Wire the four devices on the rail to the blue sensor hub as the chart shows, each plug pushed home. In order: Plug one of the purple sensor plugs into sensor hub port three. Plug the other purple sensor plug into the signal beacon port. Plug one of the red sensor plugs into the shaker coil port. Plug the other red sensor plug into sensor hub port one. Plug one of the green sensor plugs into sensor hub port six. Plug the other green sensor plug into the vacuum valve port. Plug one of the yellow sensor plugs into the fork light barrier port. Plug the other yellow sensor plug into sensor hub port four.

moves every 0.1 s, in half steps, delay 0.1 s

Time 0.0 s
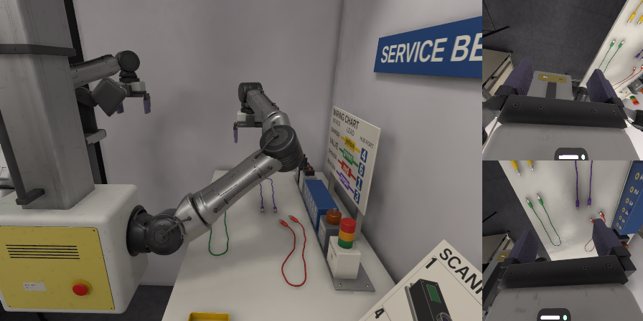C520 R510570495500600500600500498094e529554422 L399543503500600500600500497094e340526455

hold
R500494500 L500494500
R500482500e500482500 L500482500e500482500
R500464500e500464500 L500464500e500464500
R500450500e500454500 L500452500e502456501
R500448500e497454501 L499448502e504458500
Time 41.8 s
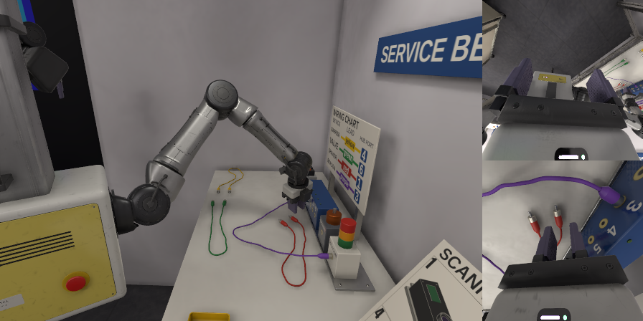C520 R551622458507598521584483552025e485527460 L342526467500600500588500547094e314509395

hold
R500526496500500500495
R500552496
R500554496
R501540498
R500526500
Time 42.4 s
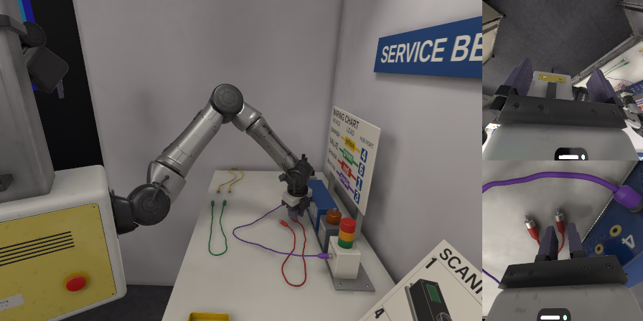C520 R551630457506598521584483552020e489530460 L342526467500600500588500547094e314509395

R500514500
R499506502
hold
R500500500
hold
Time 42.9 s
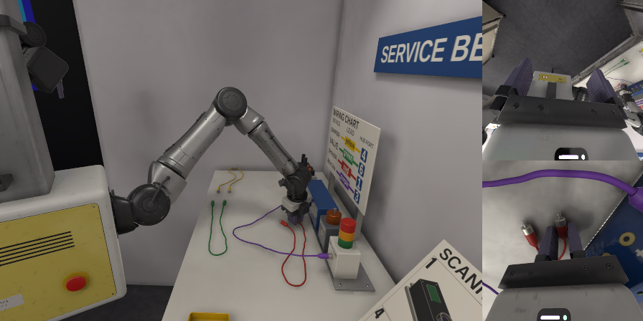C520 R551634457507598521584483552020e491532460 L342526467500600500588500547094e314509395

R500498500500500500480
hold
R500500500
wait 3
R500498500
R498482499
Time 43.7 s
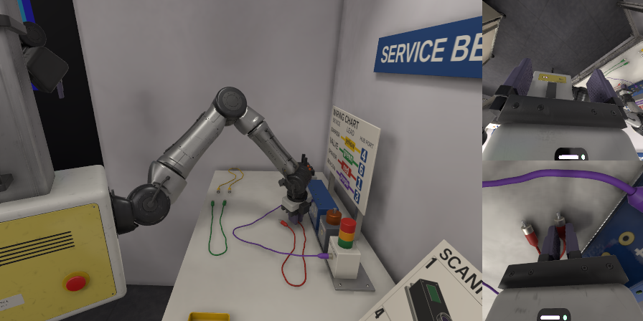C520 R551634457507598521584483552013e491532460 L342526467500600500588500547094e314509395

R498462499498502499500
R499438493500516500500e464474504
R500424482499532502500e455474508
R500436475498546504500e460486515
R500460470497554505500e471500521
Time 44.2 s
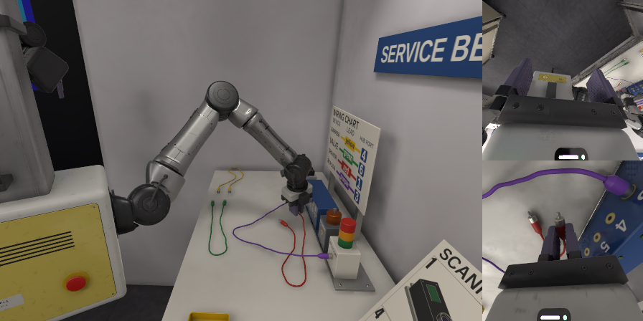C520 R551622455509598520589483542013e484527461 L342526467500600500588500547094e314509396

R500480470499558506500
R501492469500560504500
R501498469500558504500
R498500470500558504500
R498500470500558504500
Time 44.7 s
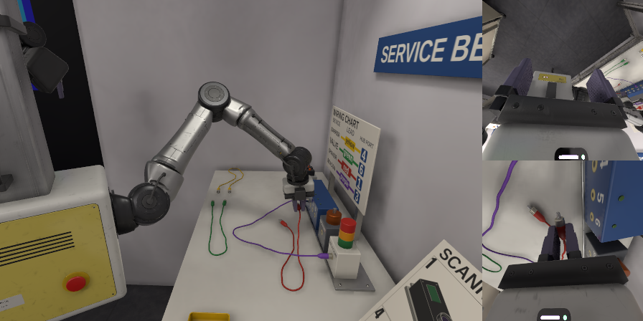C520 R551616447513598513599488491013e479529466 L342526467500600500588500547094e314509396

R498502470500558504500
R498502470502558505500e503516511
R498500470503558504500
R498500470503558504500
R498500470503558504500
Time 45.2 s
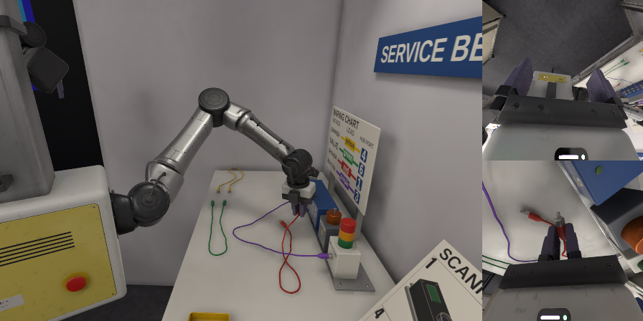C520 R551616439515599507580492441013e479534470 L342526467500600500588500547094e314509396

R498502470503560504500
R498502470504558502500
R498506470504558502500
R498510470504558502500
R500516470504556502500e518516500
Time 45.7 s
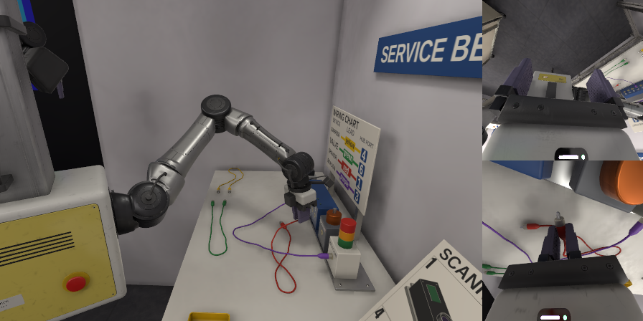C520 R550617431514599502538496408013e481540473 L342526467500600500588500547094e314509396

R503520472504554500500
R509524478504542500500
R515522485503526499500
R513516493500512500500
R510510498500504500500
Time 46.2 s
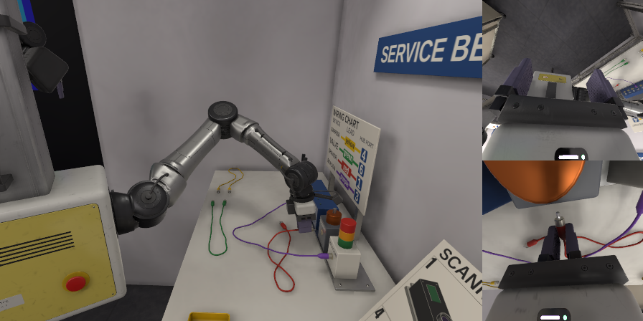C520 R552622424514599500498500400013e487545473 L342526467500600500588500547094e314509395

hold
hold
R500500500
hold
R501500498500502500500
R507500499
